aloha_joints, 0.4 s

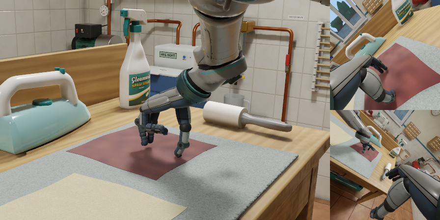R joints 144 40 64 125 82 64 -142, 433 0 1119, 0 0 -100, 88 48 0, 93, tips 15 -10 122, 21 103 119, 4 105 123, -13 105 119, -28 101 98. L joints 119 53 38 97 39 61 -105, 627 349 908, 8 6 -100, -85 -52 -10, 60, tips 15 -10 122, 24 -85 123, 6 -85 123, -9 -31 78, -18 -33 70. Torso joints 817. Camera -117 665 1197, 89 -38 -26, -39 -92 2
[2.085, 0.931, 0.665, 1.690, 0.685, 1.066, -1.828, 0.64, 0.015, -0.010, 0.122, 0.024, -0.085, 0.123, 0.006, -0.085, 0.123, -0.009, -0.031, 0.078, -0.018, -0.033, 0.070, 2.516, 0.698, 1.114, 2.185, 1.433, 1.112, -2.476, 1.00, 0.015, -0.010, 0.122, 0.021, 0.103, 0.119, 0.004, 0.105, 0.123, -0.013, 0.105, 0.119, -0.028, 0.101, 0.098, 0.817]

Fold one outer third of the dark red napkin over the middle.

[2.073, 0.927, 0.665, 1.684, 0.681, 1.059, -1.818, 0.65, 0.015, -0.010, 0.122, 0.024, -0.085, 0.123, 0.006, -0.085, 0.123, -0.009, -0.031, 0.078, -0.018, -0.033, 0.071, 2.515, 0.697, 1.113, 2.183, 1.433, 1.112, -2.476, 1.00, 0.015, -0.010, 0.122, 0.021, 0.103, 0.119, 0.004, 0.105, 0.123, -0.013, 0.105, 0.119, -0.028, 0.101, 0.098, 0.817]
